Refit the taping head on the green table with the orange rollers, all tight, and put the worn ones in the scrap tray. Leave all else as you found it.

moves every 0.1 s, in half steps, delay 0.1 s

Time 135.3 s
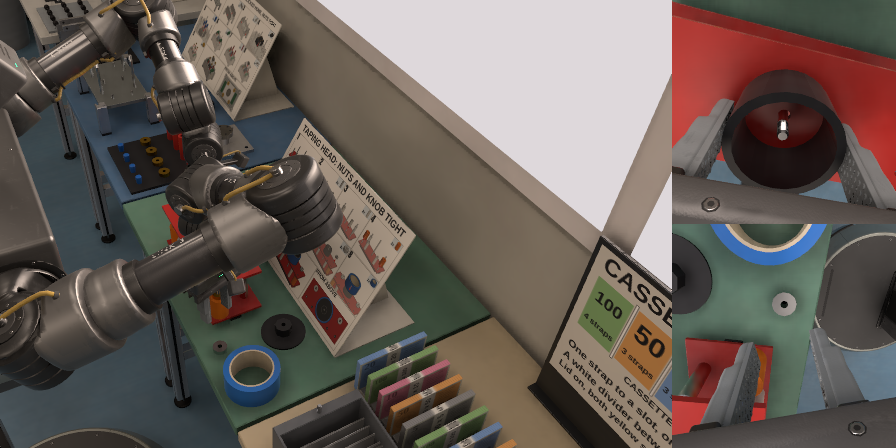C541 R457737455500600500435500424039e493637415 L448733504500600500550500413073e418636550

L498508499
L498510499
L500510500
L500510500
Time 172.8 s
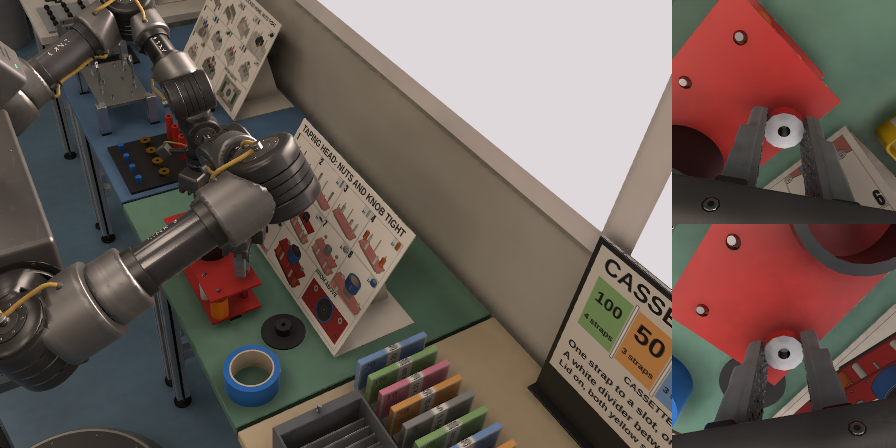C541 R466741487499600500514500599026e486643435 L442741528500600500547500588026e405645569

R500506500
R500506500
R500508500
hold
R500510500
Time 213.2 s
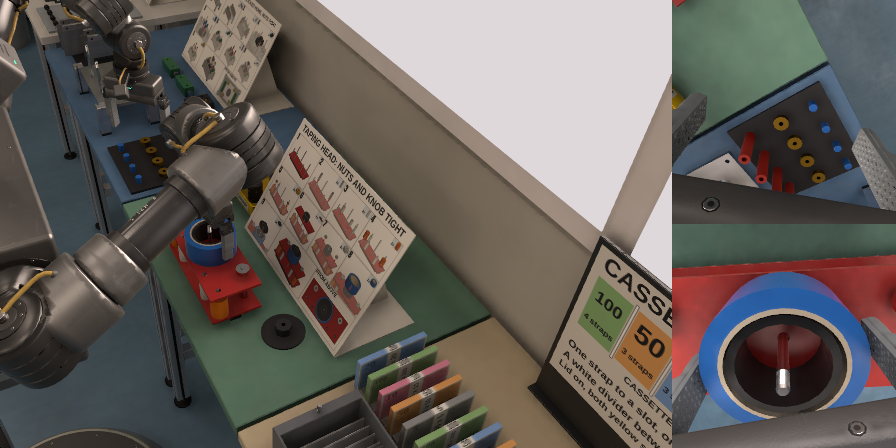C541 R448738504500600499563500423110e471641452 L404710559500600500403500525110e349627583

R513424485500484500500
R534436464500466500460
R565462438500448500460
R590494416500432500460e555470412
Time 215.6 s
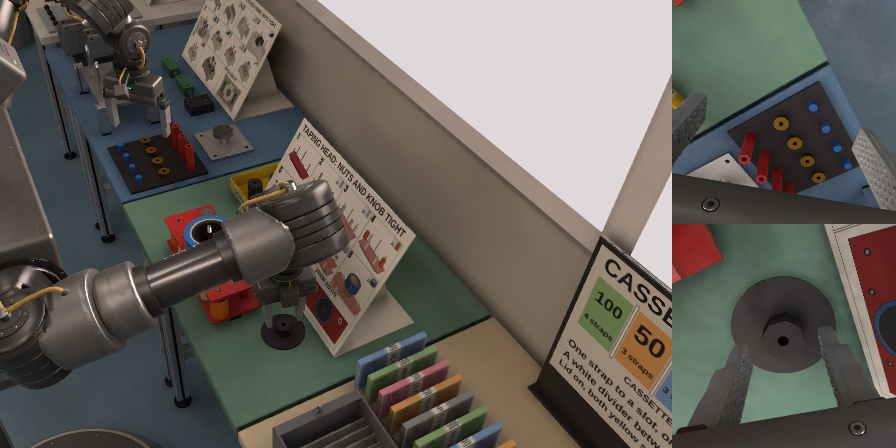C541 R488758467500600500594500533051e497650420 L404710559500600500403500525110e349627583

R498524499e509536501
R501524498500500500460e509534496
R501518498500500500460e506522497
R500508500500500500460e503512499
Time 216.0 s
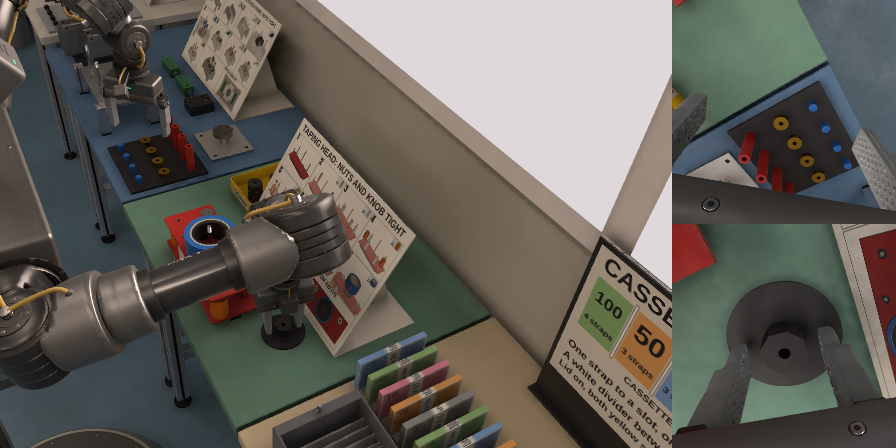C541 R487763467500600500594500533048e498656419 L404710559500600500403500525110e349627583

R500500500500500500460
hold
hold
hold
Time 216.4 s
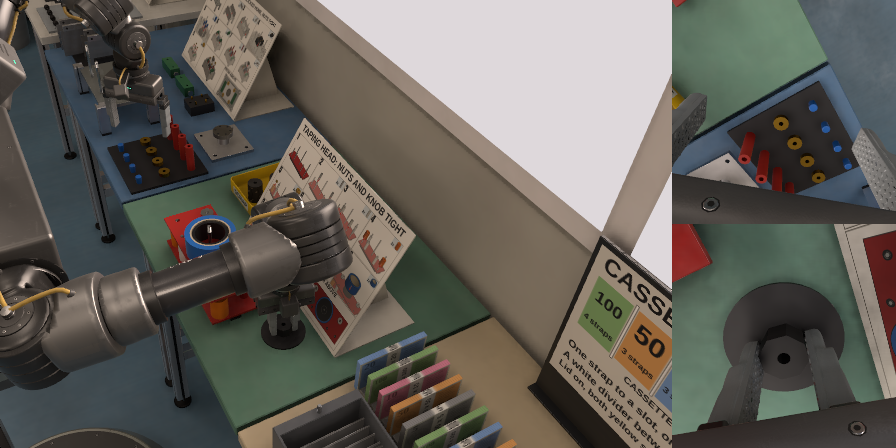C541 R488763467500600500594500533032e498657419 L404710559500600500403500525110e349627583

hold
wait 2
R500468500500496500500
R499434502500488500500
R498396503500474500500
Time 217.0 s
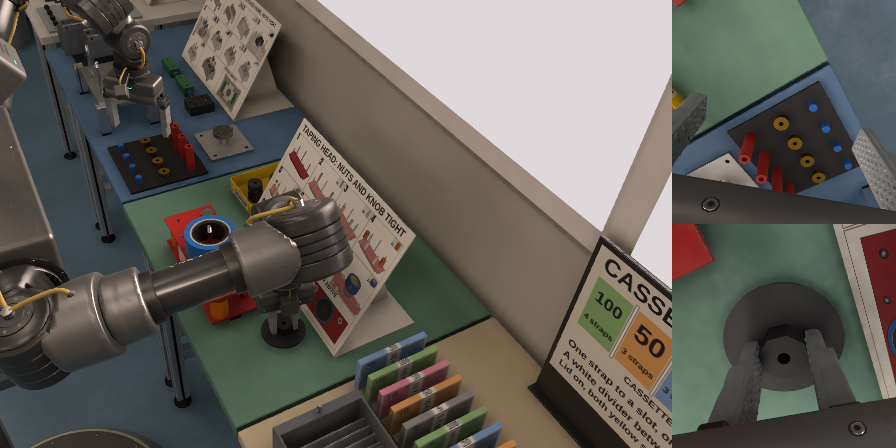C541 R488755467500600500593500538032e498652418 L404710559500600500403500525110e349627583

R493380505500462500500
R487366511500454500500
R480370519500450500500e456400496
R463384532497448501500
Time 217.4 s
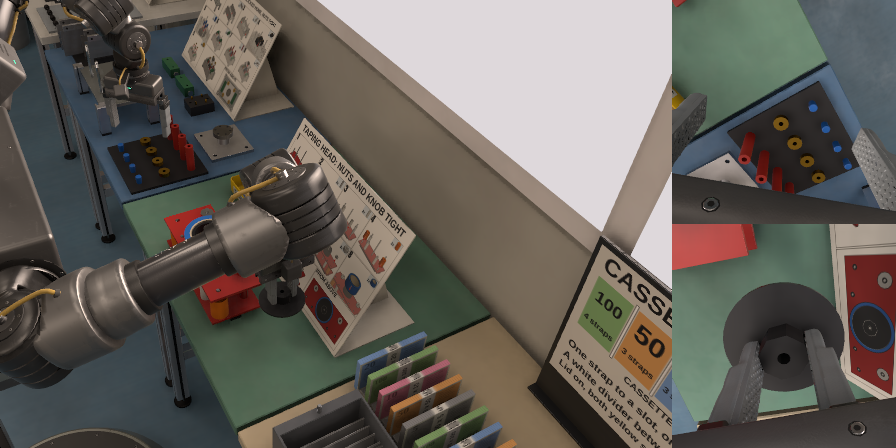C541 R485731470500600500577499564032e492634415 L404710559500600500403500525110e349627583

R447406548497448501500
R426440568500448500500
R412472581500446500500
R401492588500446500500
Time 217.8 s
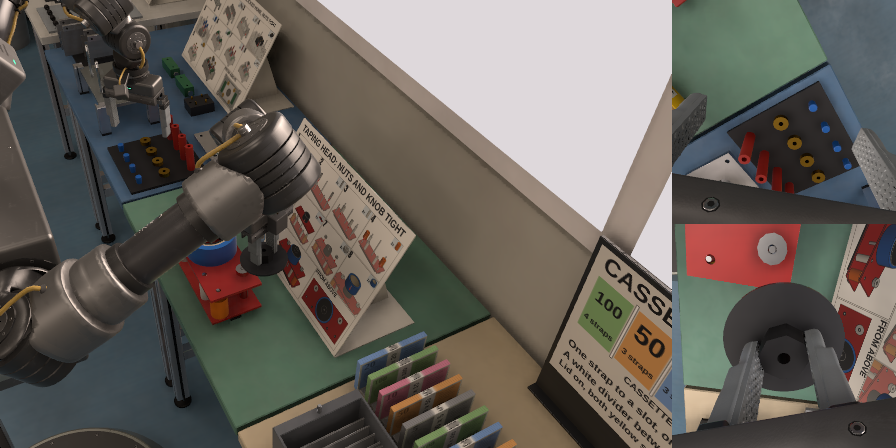C541 R473721481500600500554500584032e482624424 L404710559500600500403500525110e349627583

R400498590500448500500
R402502587500452500500
R409506582502458501500
R428516565502466501500
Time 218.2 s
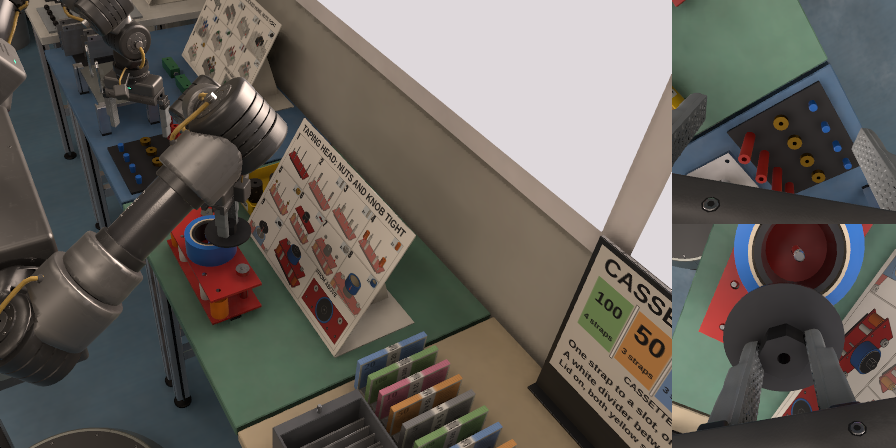C541 R452721499501600500521500598032e470625442 L404710559500600500403500525110e349627583

R451524546502478501500
R475520523500488500500
hold
hold
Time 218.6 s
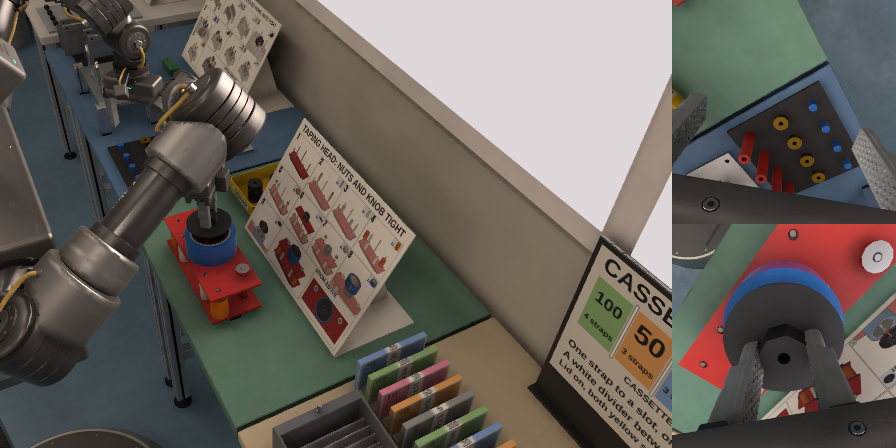C541 R448724504501600500513500599032e465627449 L404710559500600500403500525110e349627583

hold
hold
R500500500
R500504500
R500510500e499500502
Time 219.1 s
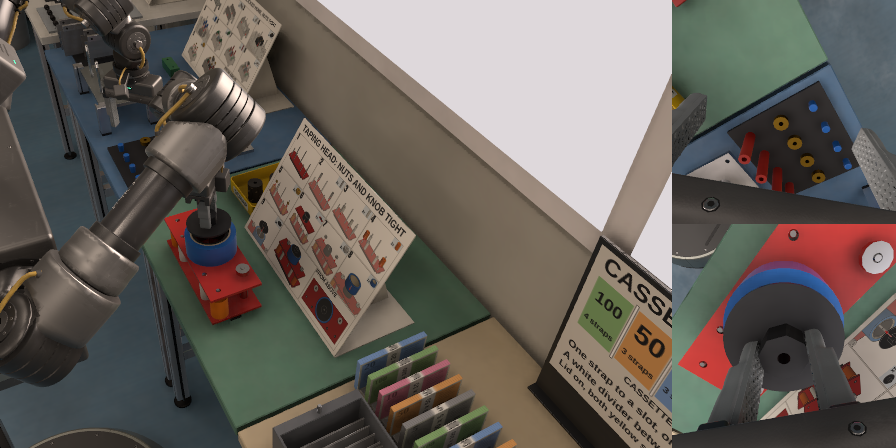C541 R448724504500600500513500599032e465627449 L404710559500600500403500525110e349627583

R501512498
R501512498
R501512498
R500514500
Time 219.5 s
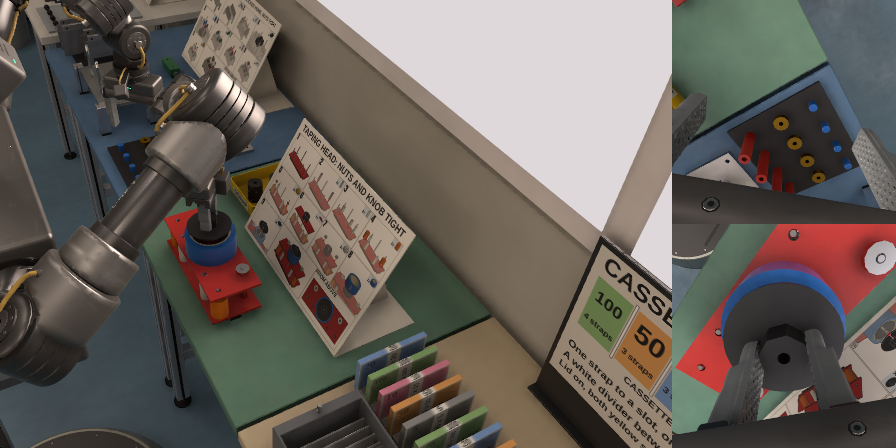C541 R448727504500600500514500599032e465628450 L404710559500600500403500525110e349627583

R500514500
R500512500
hold
hold
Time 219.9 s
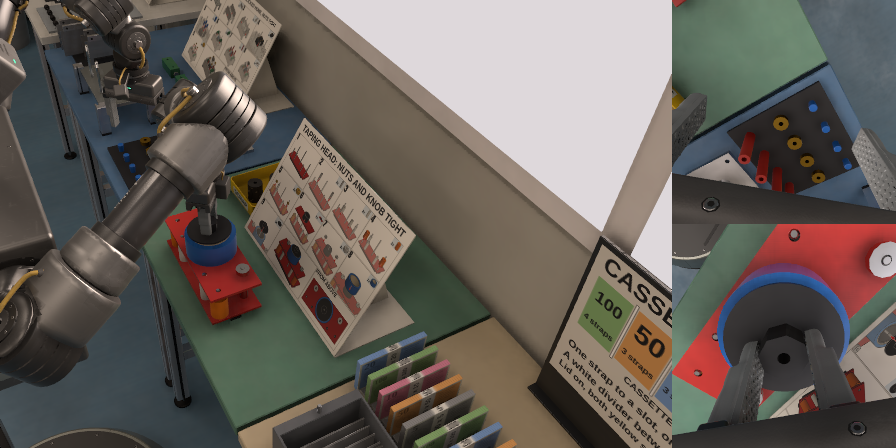C541 R448729504500600500513500599032e465630451 L404710559500600500403500525110e349627583

R502502501500508500500
R502502501500546500500
R502504501500590500500
R503504499500618500500
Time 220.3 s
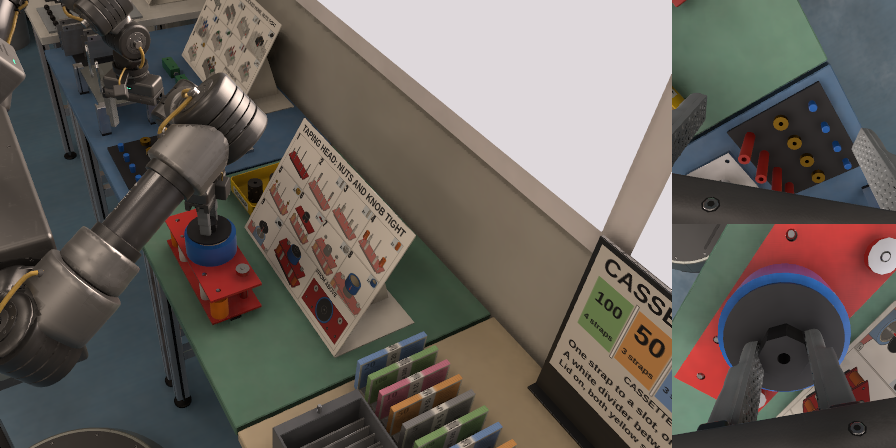C541 R448729503500600500539500592032e467631451 L404710559500600500403500525110e349627583

R503504499500628500500
R502504501500628500500
R502504501501628498500
R502504501501628498500e513526501
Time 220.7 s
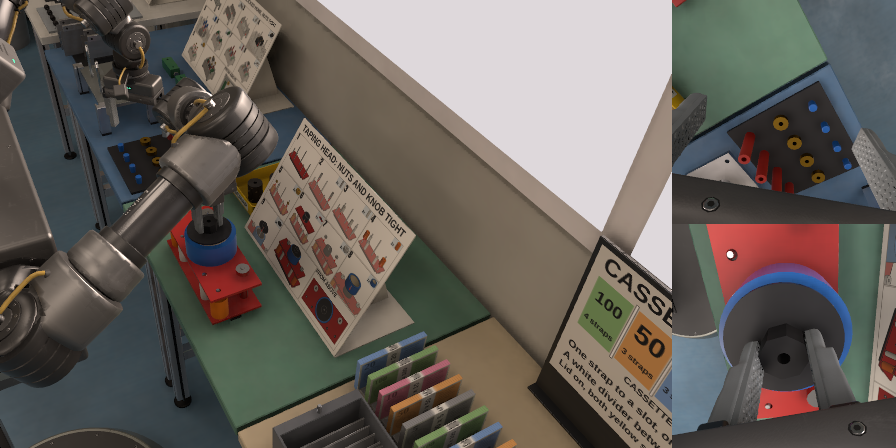C541 R448729503500600500595500533032e471637451 L404710559500600500403500525110e349627583

R502504501501628498500
R502504501501626498500e507514500
R502504501501626498500e504506500
R502504501501628498500e502504501
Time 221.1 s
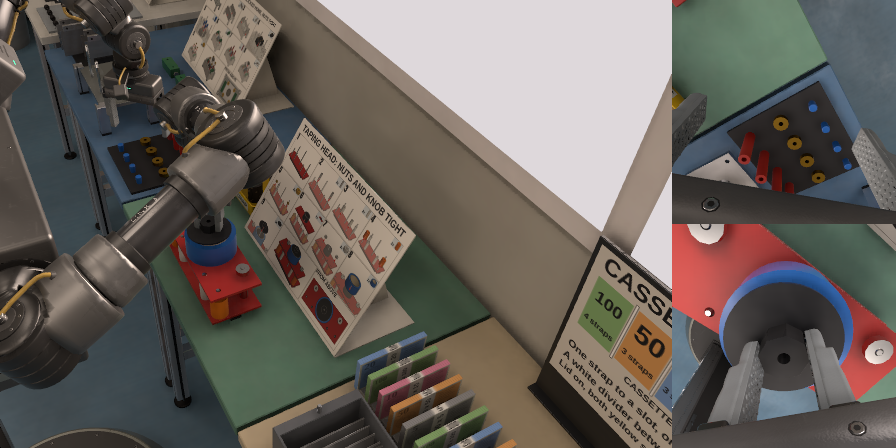C541 R447729503500600500592500461032e472640451 L404710559500600500403500525110e349627583

R502504501501628498500e500500500
R502504501501630498500e500502500
R503504499501630498500e497496501
R503504499501628498500
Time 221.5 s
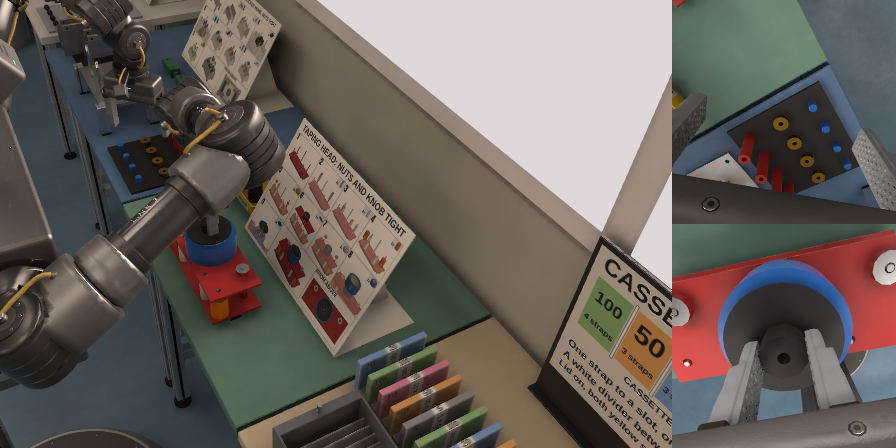C541 R447729504500600500532500405032e473640450 L404710559500600500403500525110e349627583

R503504499500626500500e499500502
R503504499500626500500
R503504499500628500500e496498502
R503504499500630500500e499500502
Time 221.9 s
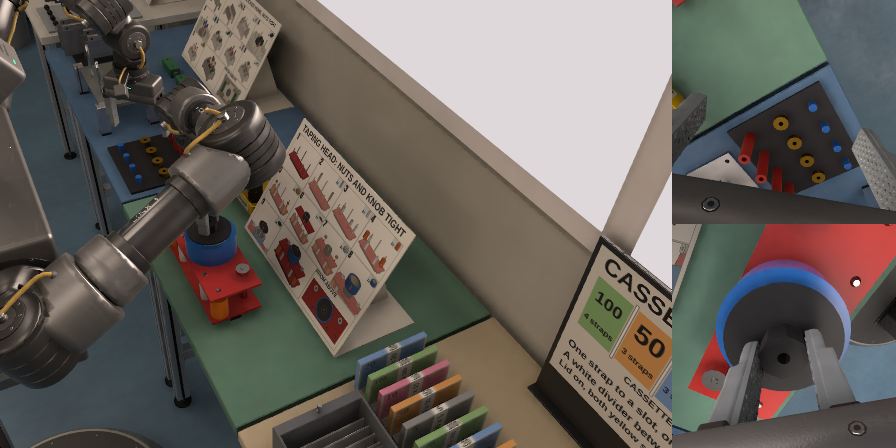C541 R447729504500600500452500413032e473641451 L404710559500600500403500525110e349627583

R503504499500630500500e495494501
R503504499500626500500e499502502
R503504499500626500500
R503504499500626500500e503510502
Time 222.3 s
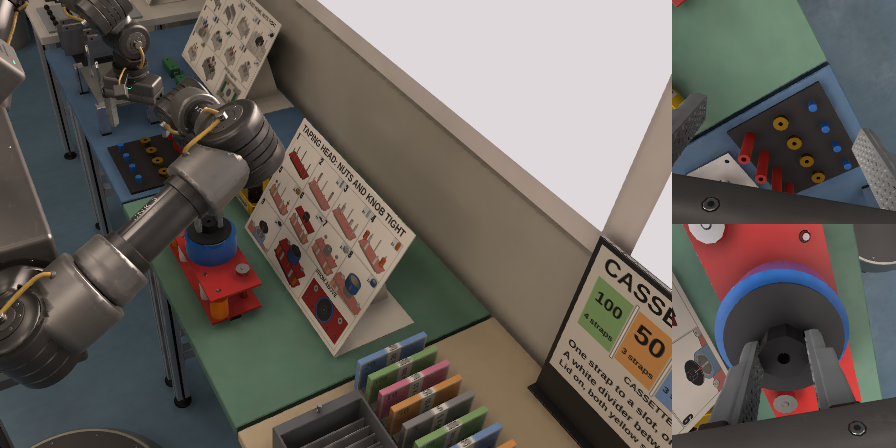C541 R447729504500600500402500478032e473641451 L404710559500600500403500525110e349627583

R503504499500622500514e501504503
R503504499500586500513
R503504499500536500500
R502500501500464500500
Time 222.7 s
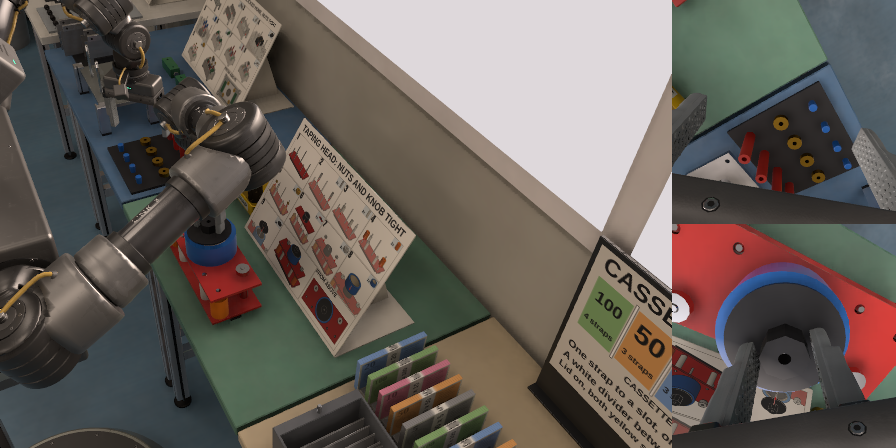C541 R448730504500600500410500544045e473641451 L404710559500600500403500525110e349627583

R500498500500406500500e488476498
R498498499500372500500
R498498499500366500500
R498500499500364500500e481470501
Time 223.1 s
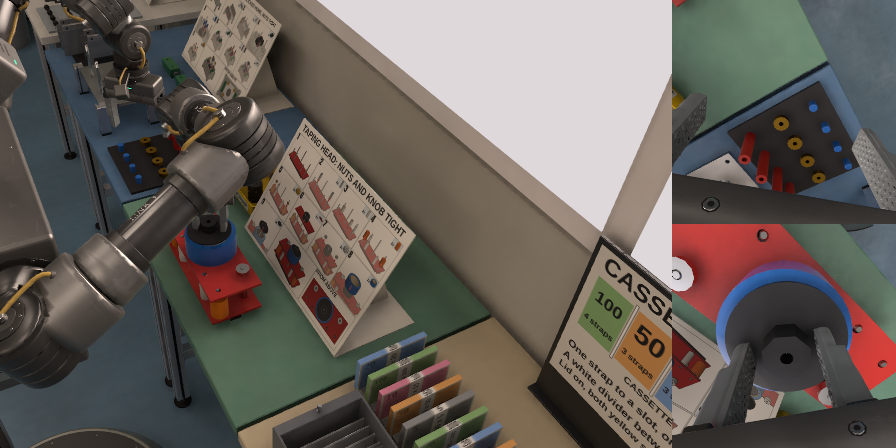C541 R448730504500600500401500485045e471637451 L404710559500600500403500525110e349627583

R500500500500366500500
R501500498500366500500
R501500498500366500500e477470500
R498500499500366500500
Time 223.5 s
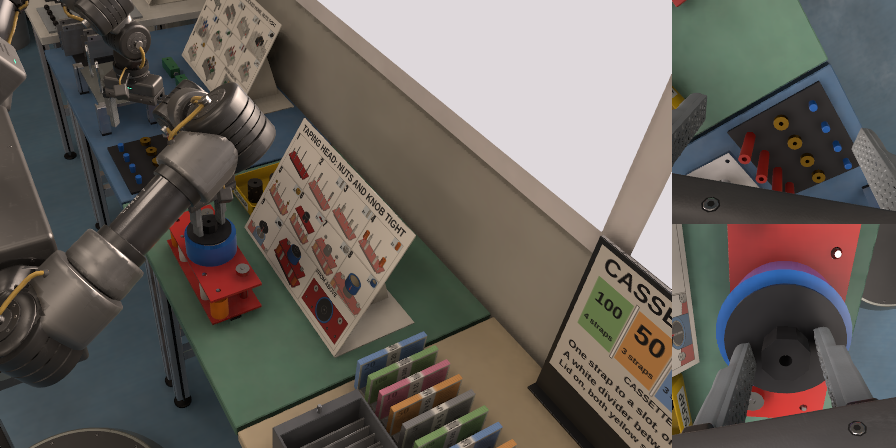C541 R448730504500600500449500414045e467631451 L404710559500600500403500525110e349627583

R500498500500364500500
R500498500500364500500
R500498500500364500500
R500498500500366500500e484484500
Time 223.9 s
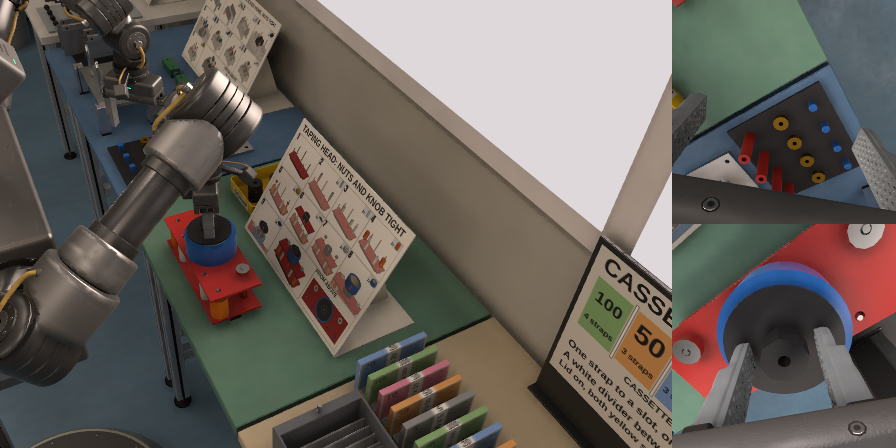C541 R448730504500600500547500412045e462626451 L404710559500600500403500525110e349627583

R500500500500366500500e493494500
R500500500500366500500e496496500
R500500500500366500500e501500498
R500498500500364500500
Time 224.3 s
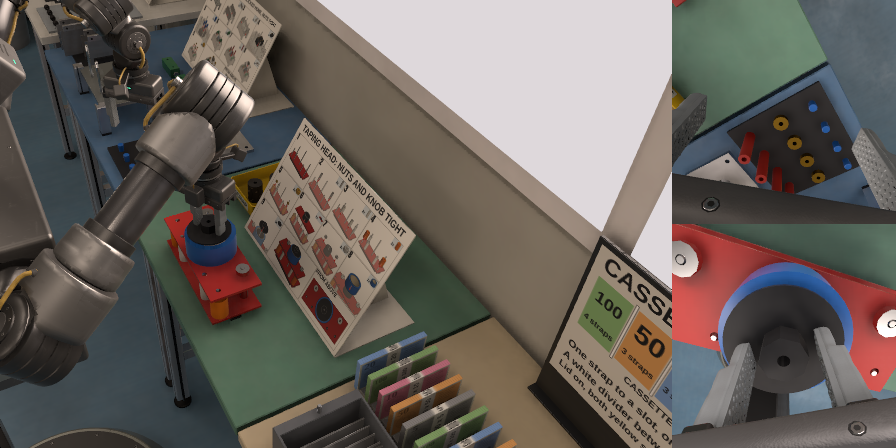C541 R448729504500600500598500480045e461625451 L404710559500600500403500525110e349627583

R500500500500364500500e503500499
R501498498500364500500e503500499
R499500497500366500500e505502499
R500500500500364500500e503502499
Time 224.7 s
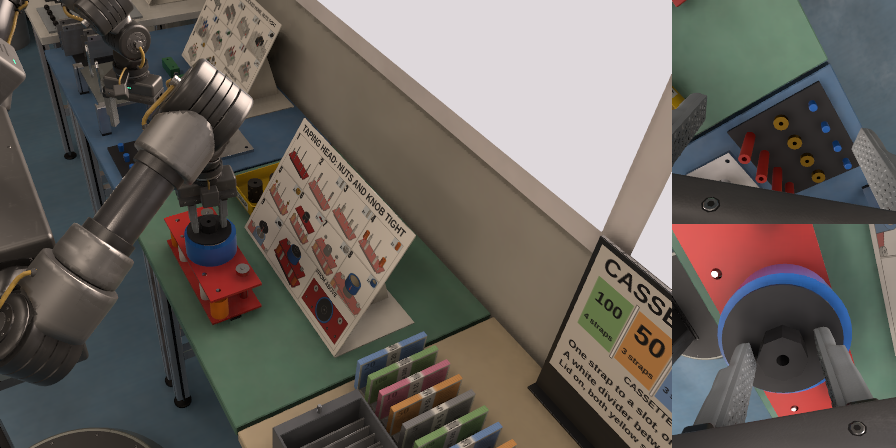C541 R448729504500600500583500555045e461625451 L404710559500600500403500525110e349627583

R500500500500366500500
R500500500500364500500e500502500
R498500499498366499500
R501500498498364499500
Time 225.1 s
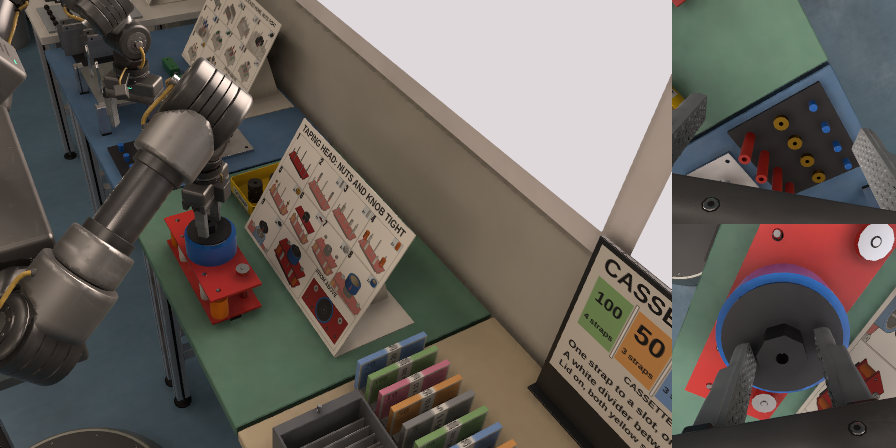C541 R448729504500600500498500600045e461625451 L404710559500600500403500525110e349627583

R501500498500372500500
R500498500500414500500
hold
R500500500500492500500
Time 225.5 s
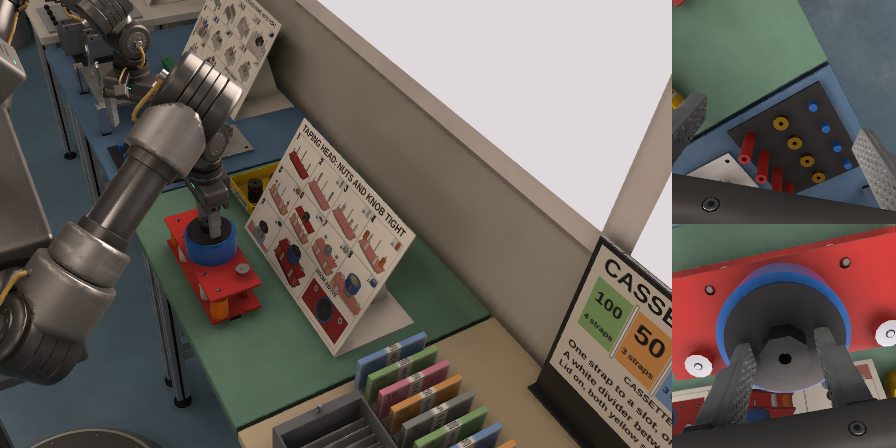C541 R448729504501600500441500581045e457622451 L404710559500600500403500525110e349627583

hold
R501500498
hold
hold
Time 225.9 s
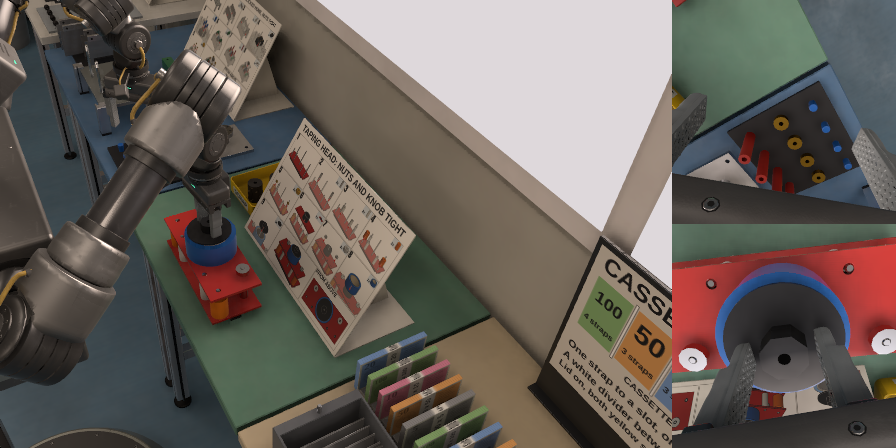C541 R448729504500600500441500581045e457622451 L404710559500600500403500525110e349627583

R500500500500550500460
R500500500500598500460
R500500500500628500460
R500500500500632500465
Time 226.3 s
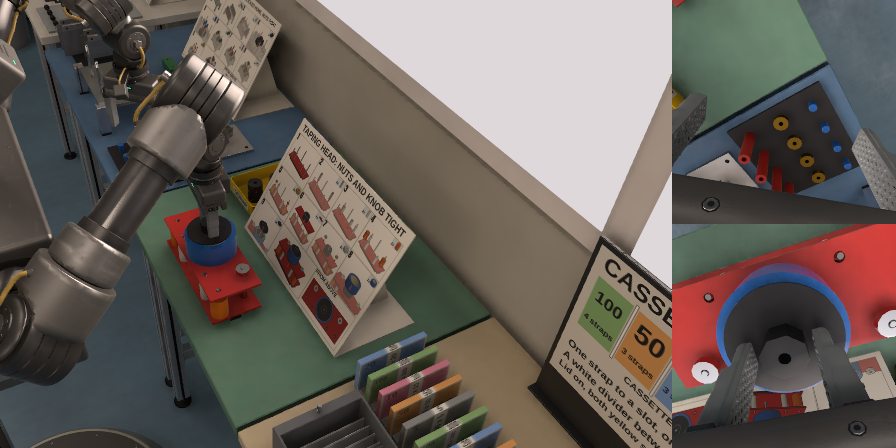C541 R448729504500600500476500597033e460625451 L404710559500600500403500525110e349627583

R500500500500634500500
R500500500500634500500
R500500500500630500500
R500500500500632500500
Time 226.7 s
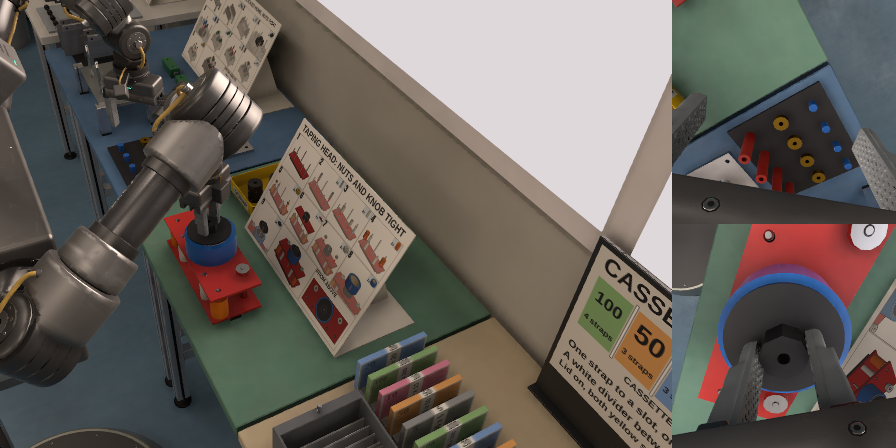C541 R448729503500600500560500580033e466630451 L404710559500600500403500525110e349627583

R500500500500632500500e522524499
R502500501500632500500
R502500501500632500500
R502500501501632498500
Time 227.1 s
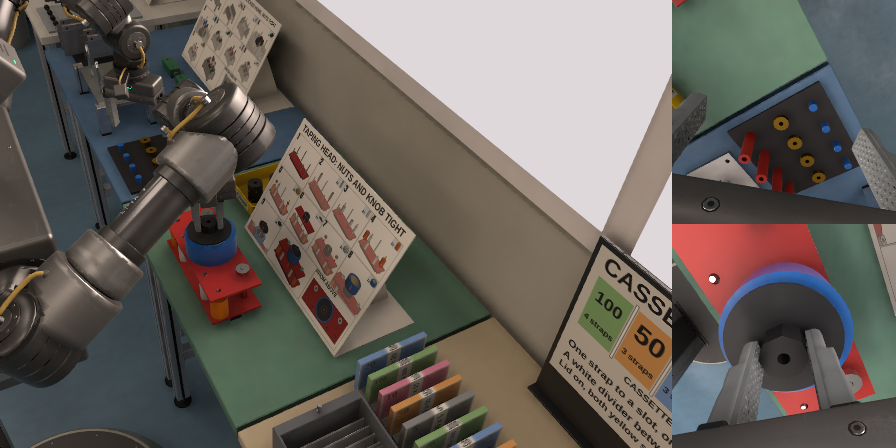C541 R448729503500600500600500505033e470636451 L404710559500600500403500525110e349627583

R502500501501632498500
R502500501501634498500
R502500501501632498500e504508500
R502500501501632498500e500500500
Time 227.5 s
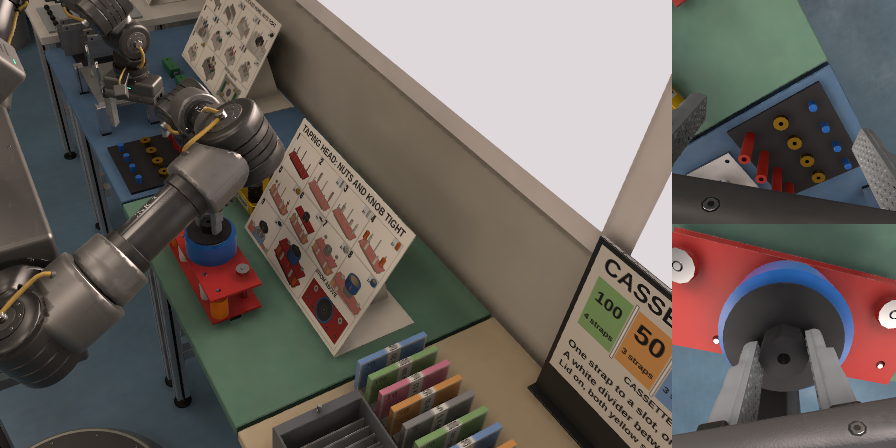C541 R447729503500600500568500426033e473641451 L404710559500600500403500525110e349627583

R503500499501632498500e497496501
R503500499501632498500e500500500
R503500499500630500500e497496501
R503500499500630500500e497496501
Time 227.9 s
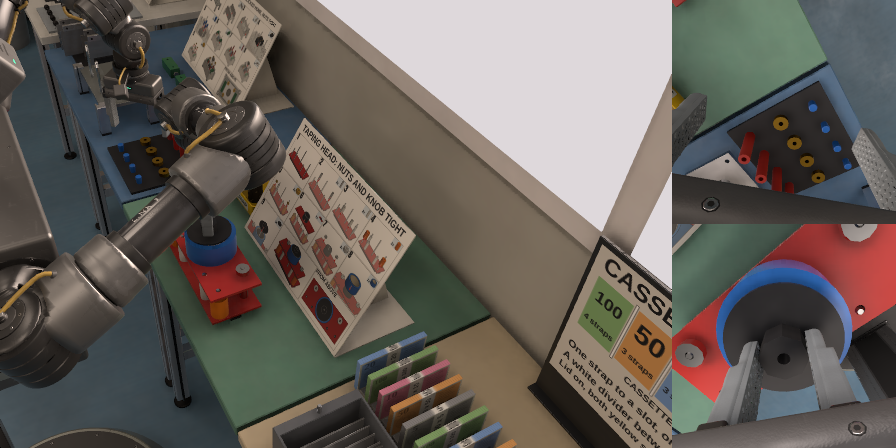C541 R447729504500600500476500403033e473640451 L404710559500600500403500525110e349627583

R503500499498632499500
R503500499498634499500e497498501
R503500499500632500500e497498501
R503500499500632500500e493490500
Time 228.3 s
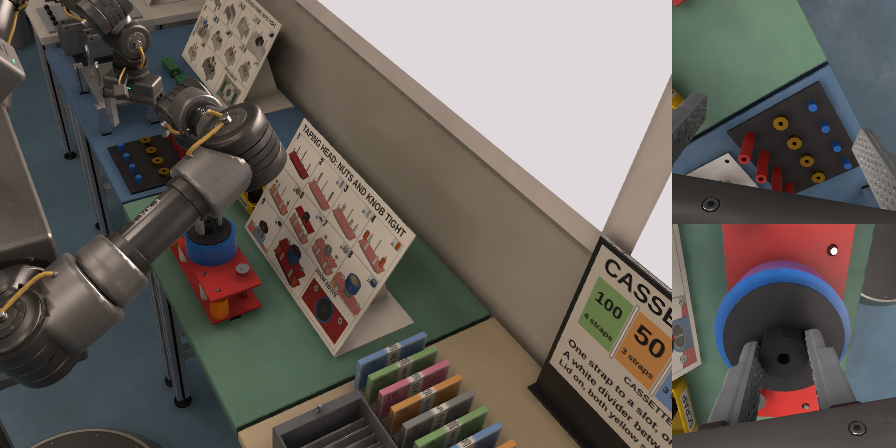C541 R447730504500600500415500447033e473640451 L404710559500600500403500525110e349627583

R503500499500632500500
R503500499500624500514
R503500499500588500512
R503500499500534500500e499500502
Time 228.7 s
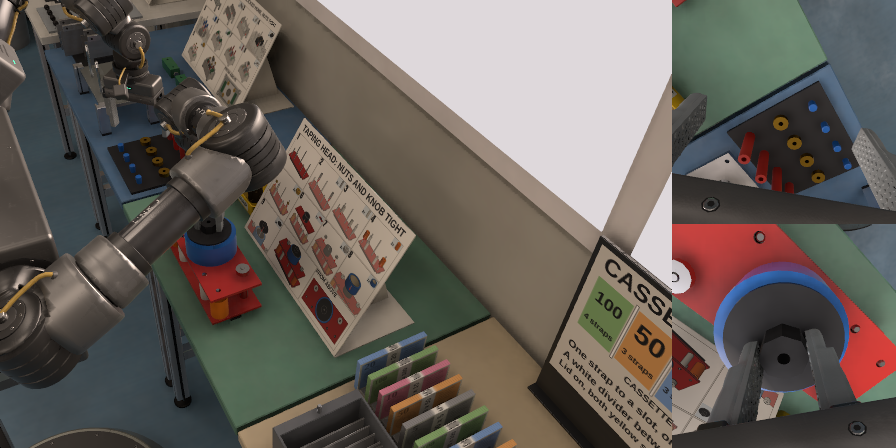C541 R448729504500600500405500532045e474643451 L404710559500600500403500525110e349627583

R499502497498462499500
R498500499498406499500
R497500501500374500500
R500500500500364500500e485470498
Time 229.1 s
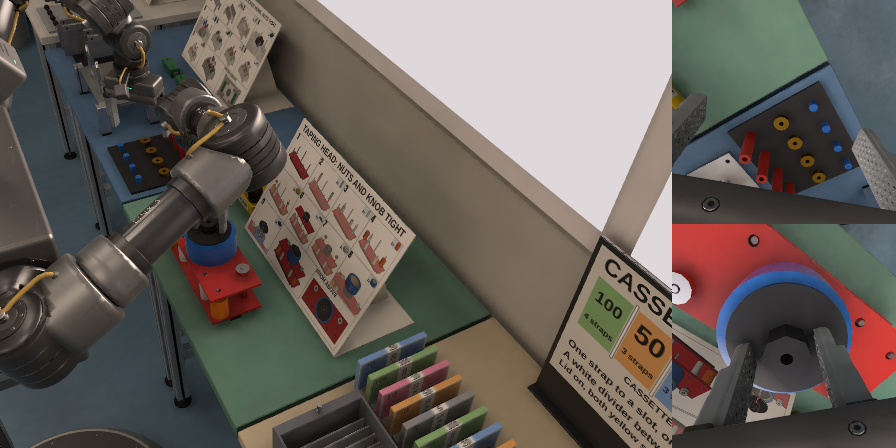C541 R448730504501600500401501487045e472640451 L404710559500600500403500525110e349627583

R499500497500364500500
R499500497500364500500
R498500499500364500500e479470500
R500500500500364500500
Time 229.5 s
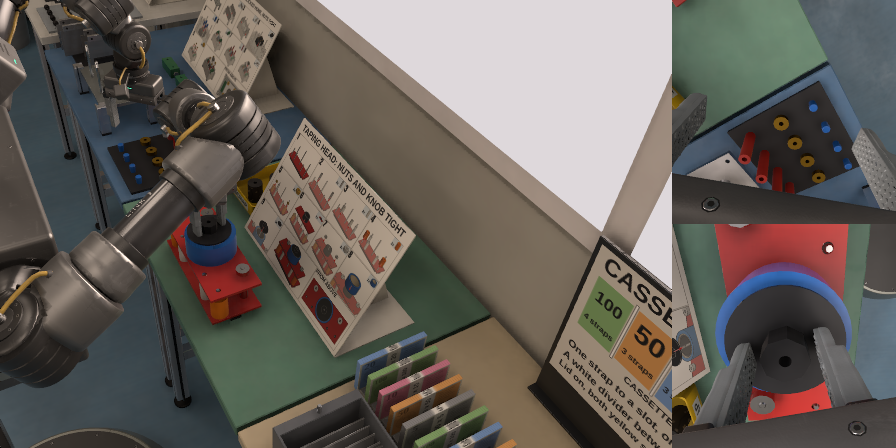C541 R448730503500600500439500421045e469634451 L404710559500600500403500525110e349627583

R500498500500364500500
R500498500500364500500e474470501
R500498500500366500500
R500500500500366500500
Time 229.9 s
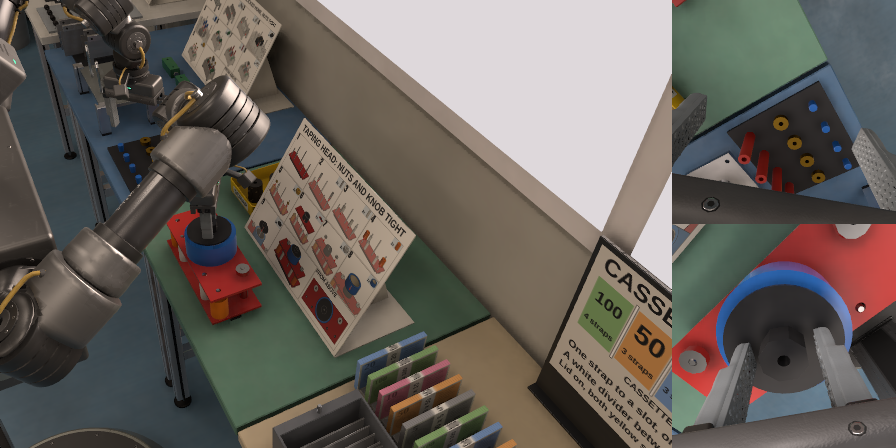C541 R448730504500600500524500403045e464628451 L404710559500600500403500525110e349627583

R500500500500364500500
R501500498500364500500e486486501
R501500498500364500500e497496501
R500498500500364500500e500498500
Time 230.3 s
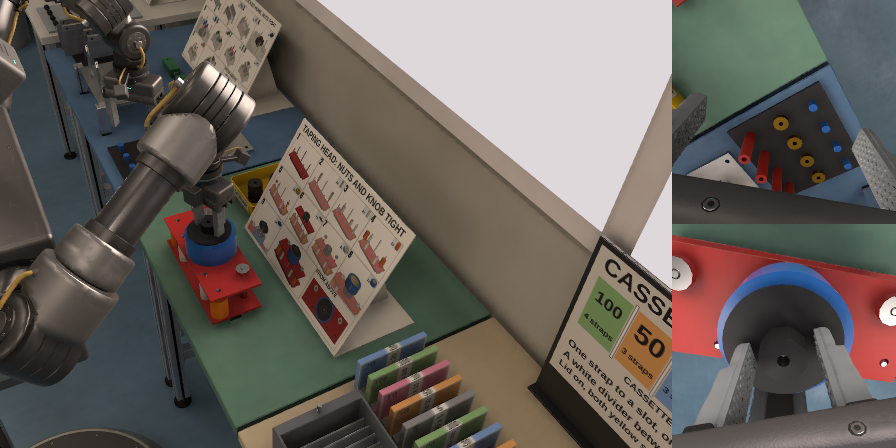C541 R448730503500600500595500469045e461626451 L404710559500600500403500525110e349627583

R500498500500364500500e502502501
R500500500500366500500e497500501
R500500500500366500500e500502500
R500500500500364500500e500502500
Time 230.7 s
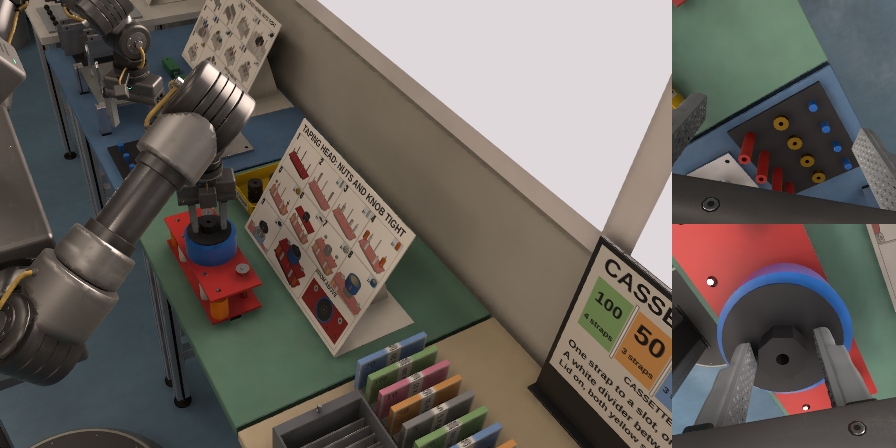C541 R448730504500600500589500545045e461625451 L404710559500600500403500525110e349627583

R500500500500364500500e497498501
R500500500500366500500e502502501
R500498500500366500500
R500500500500366500500e500500500
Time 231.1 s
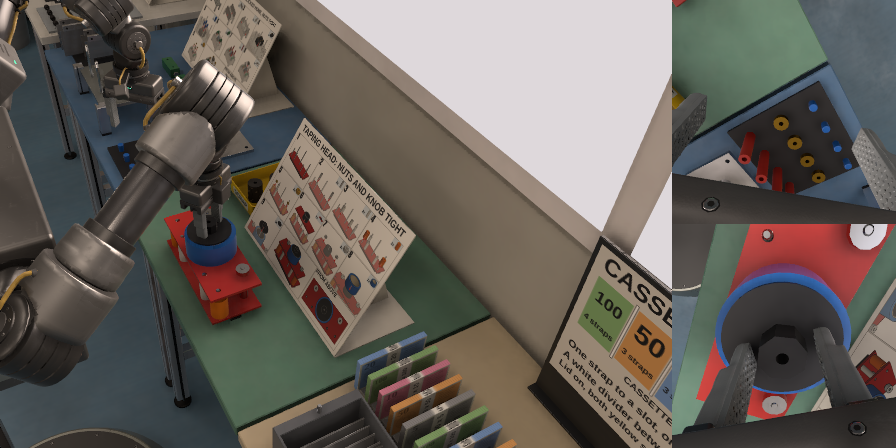C541 R448730504500600500510500600045e461625451 L404710559500600500403500525110e349627583

R501500498500364500500
R501500498498372499500
R501500498498414499500
hold
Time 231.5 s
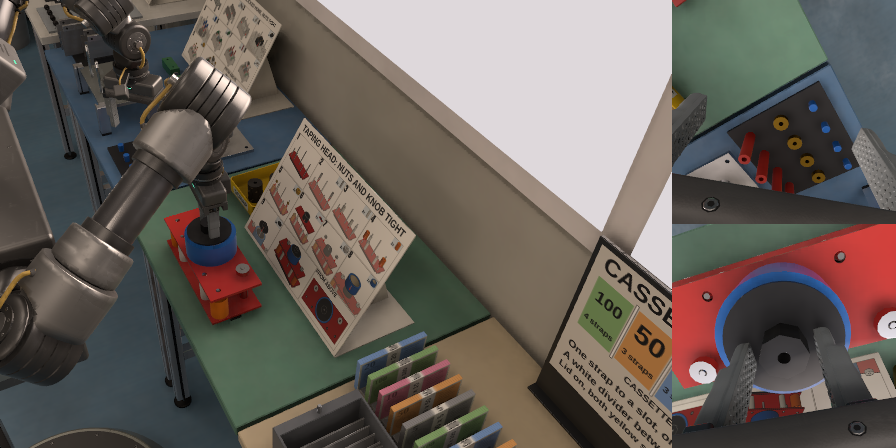C541 R448730504501600500439500580045e458623451 L404710559500600500403500525110e349627583

hold
hold
R500500500500550500460
R500500500502600501460
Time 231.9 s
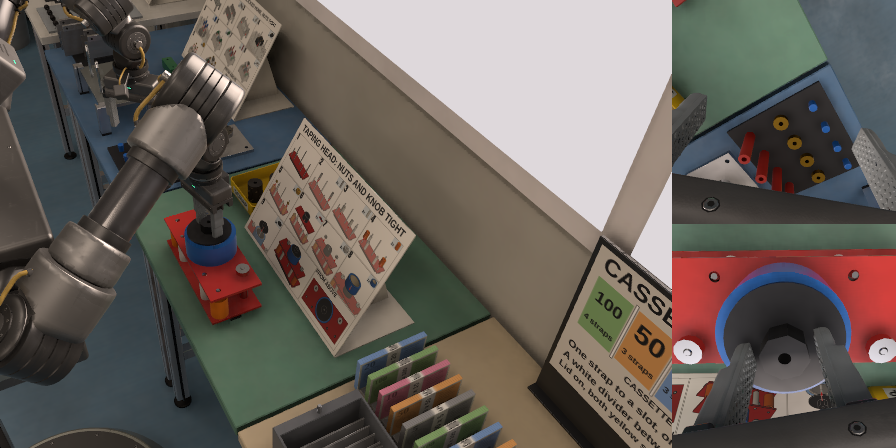C541 R448730504501600500434501575045e459623451 L404710559500600500403500525110e349627583

R500500500502630501460
R500500500500632500466
R500498500500634500500
R500498500500634500500
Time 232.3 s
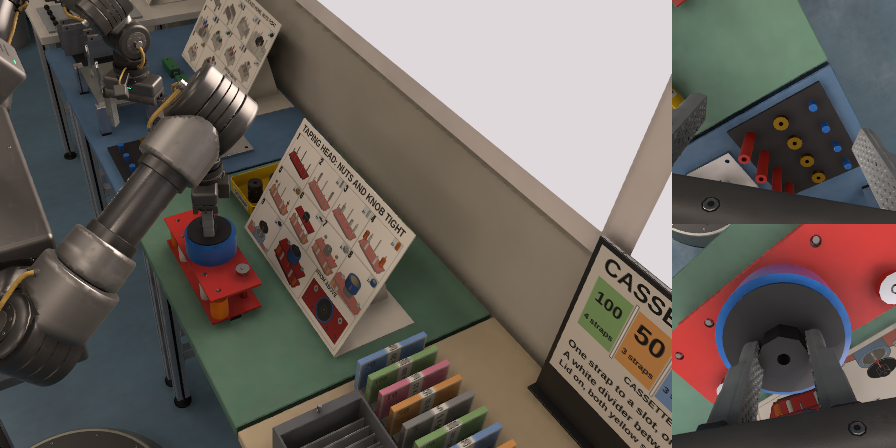C541 R448730504500600500511500599033e464629451 L404710559500600500403500525110e349627583

R502498501500636500500
R502498501500636500500
R502498501501636498500
R502498501501636498500
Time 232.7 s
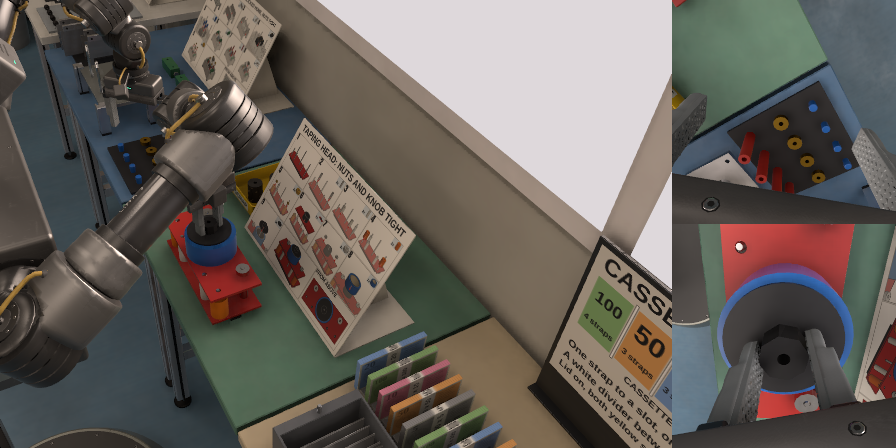C541 R448730503500600500590500544033e469635451 L404710559500600500403500525110e349627583

R502498501501634498500
R502498501501634498500e513524501
R502498501501636498500
R502500501501636498500e502506501
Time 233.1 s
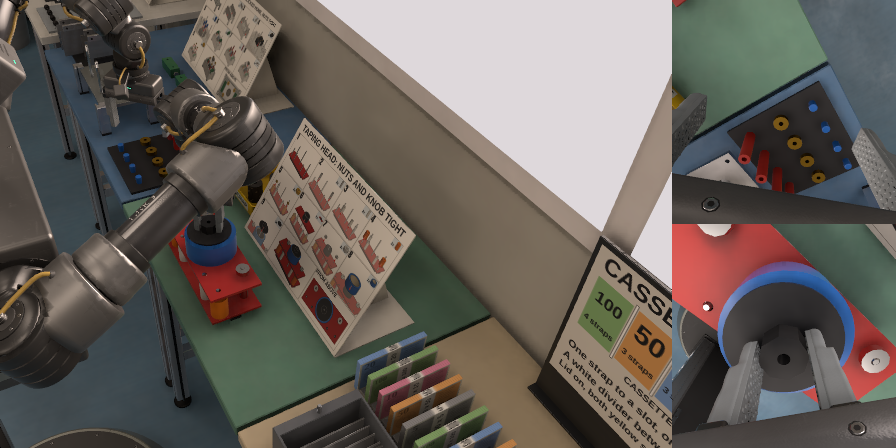C541 R447730503500600500590500457033e473640451 L404710559500600500403500525110e349627583

R502498501501636498500
R502498501501636498500e495492501
R503498502500636500500e499500502
R504500500500634500500e495492501
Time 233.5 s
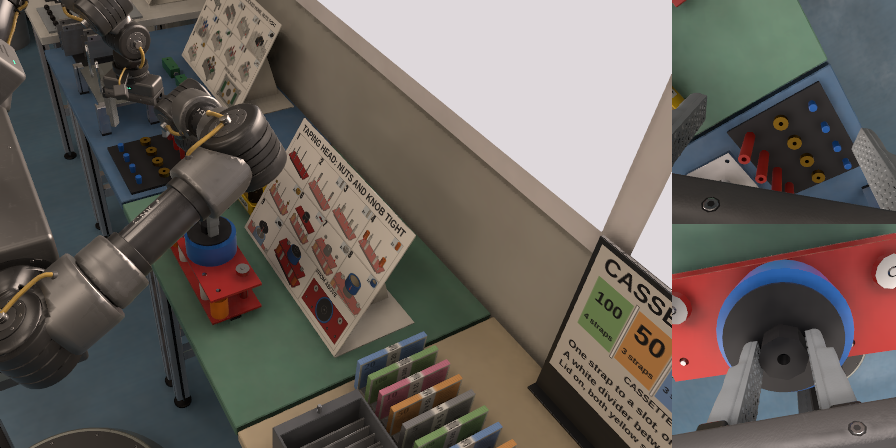C541 R447730504500600500523500403033e473641451 L404710559500600500403500525110e349627583

R504500500500634500500e499500502
R504500500500634500500e497496501
R503500499500634500500e499500502
R503500499500636500500e497496501
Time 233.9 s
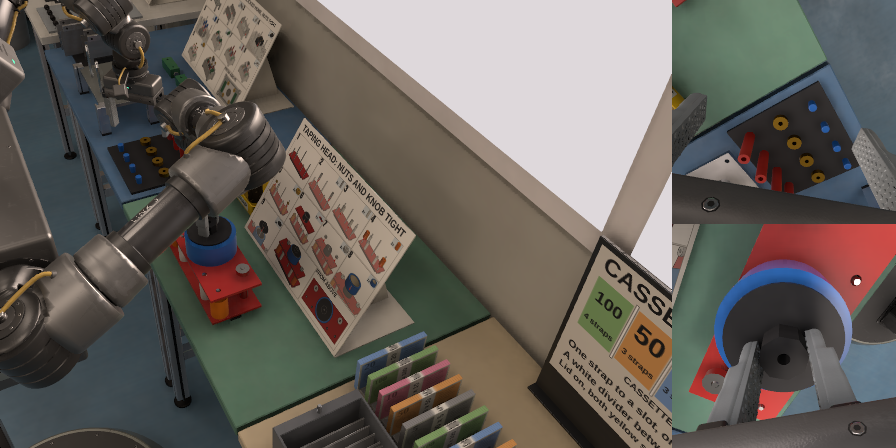C541 R447730504500600500439500421033e473641451 L404710559500600500403500525110e349627583

R503500499500636500500e499502502
R503500499500634500500e500502500
R503500499500634500500e499502502
R503500499500628500515
